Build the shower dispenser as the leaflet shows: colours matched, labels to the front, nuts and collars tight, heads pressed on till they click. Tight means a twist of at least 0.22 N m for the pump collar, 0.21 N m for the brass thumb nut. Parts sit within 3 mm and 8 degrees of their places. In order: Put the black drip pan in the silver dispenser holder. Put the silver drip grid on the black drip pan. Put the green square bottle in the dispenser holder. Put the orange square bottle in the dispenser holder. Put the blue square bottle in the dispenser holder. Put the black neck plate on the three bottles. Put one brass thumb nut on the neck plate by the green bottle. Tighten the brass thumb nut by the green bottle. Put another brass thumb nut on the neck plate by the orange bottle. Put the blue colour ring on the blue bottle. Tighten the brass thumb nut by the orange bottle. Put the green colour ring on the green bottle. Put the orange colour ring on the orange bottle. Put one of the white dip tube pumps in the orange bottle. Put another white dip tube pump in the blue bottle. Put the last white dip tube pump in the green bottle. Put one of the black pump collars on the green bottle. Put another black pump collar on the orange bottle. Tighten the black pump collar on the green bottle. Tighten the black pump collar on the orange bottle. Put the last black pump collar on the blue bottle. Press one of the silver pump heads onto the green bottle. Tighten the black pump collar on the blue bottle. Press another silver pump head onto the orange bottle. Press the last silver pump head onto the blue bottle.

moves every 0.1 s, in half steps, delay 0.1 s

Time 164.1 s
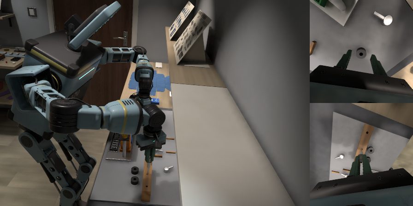C528 R510668452500600500412500452009e438603423 L501695583500600500462500592057e486622657

R504440502e499468506
R501432502
R496432505 L500500500
R490436514
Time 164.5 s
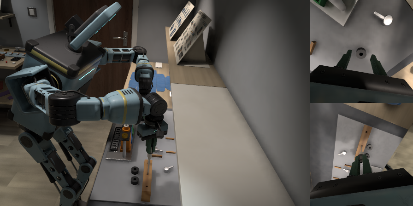C528 R510654452500600500413500451009e438597424 L501695583501600500462500592057e486622657

R479444530
R467448549
R461452569
R460456584
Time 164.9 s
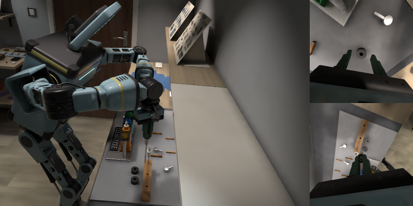C528 R503642463500600500413500451009e436591424 L501695583500600500462500592057e486622657

R464462593
R466466597e516464530
R468468596
R468468596
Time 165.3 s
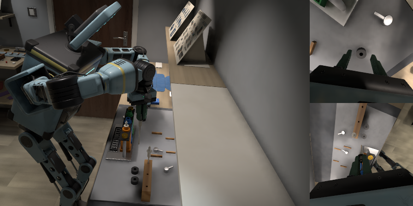C528 R496634484500600500413500451009e439583430 L501695583501600500462500592057e486621657

R469472597
R467472598
R464478598
R463484596e520466556
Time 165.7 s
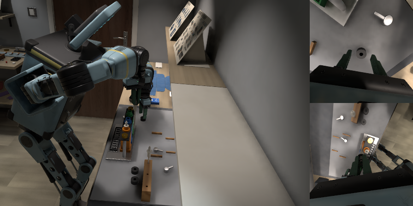C528 R489628505500600500413500451009e445577441 L501695583500600500462500592057e486622657

R464492586500500500500
R465498573
R473502555
R482506535
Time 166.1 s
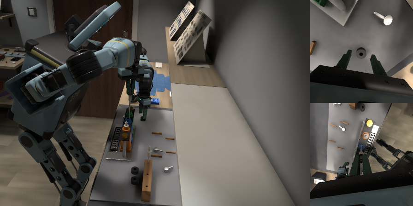C528 R481628522500600499413500451009e449572451 L501695583500600500462500592057e486622657

R492506517
hold
hold
hold
R502520499502500499500
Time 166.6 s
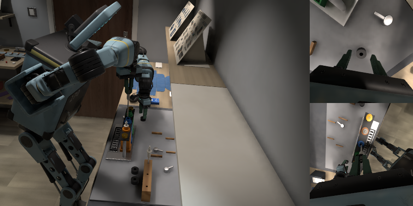C528 R480628524500600500413500451009e450572453 L501695583500600500462500592057e486622657

R503540498503502498500
R502548499
R500548500
R500548500
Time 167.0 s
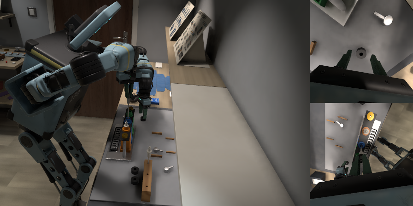C528 R481637524501600501412502452009e452576451 L501695583500600500462500592057e486622657

R500546500
R500546500
R500548500
R500548500
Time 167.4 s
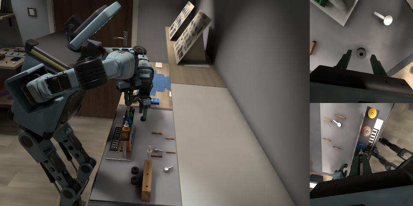C528 R481647524501600501412502452009e455581451 L501695583500600500462500592057e486622657

R500544500
R500526500
R500508500
hold
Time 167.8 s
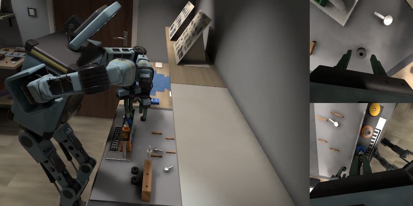C528 R481655524501600501412502452009e456584451 L501695583500600500462500592057e486622657

hold
hold
R500504500
R500508500498500501500
R500510500
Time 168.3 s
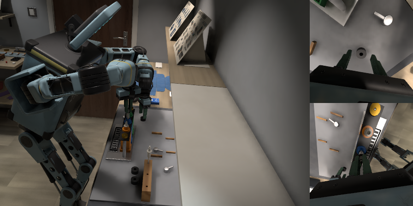C528 R481656524501600501412501452009e456584452 L501695583500600500462500592057e486622657

R502510499
R500510500
R500510500
R500510500
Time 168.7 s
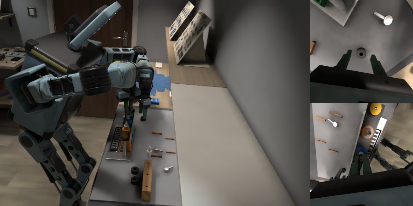C528 R481658524501600500412501452009e457585452 L501695583500600500462500592057e486622657

R500512500
R500512500
R500510500
R500510500e500496504
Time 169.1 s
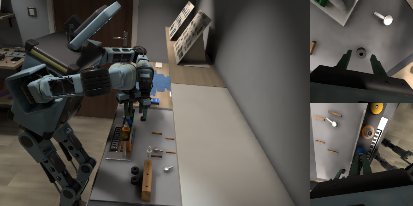C528 R481660524501600501412501452009e458586452 L501695583500600500462500592057e486622657

R500510500e500496504
R500510500e502502503
R500510500e503506501
R500510500
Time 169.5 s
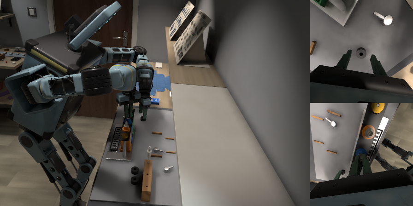C528 R481663524501600500412501452009e458586453 L501695583500600500462500592057e486622657

R500510500
R500506500
hold
hold
R500502500500500500514
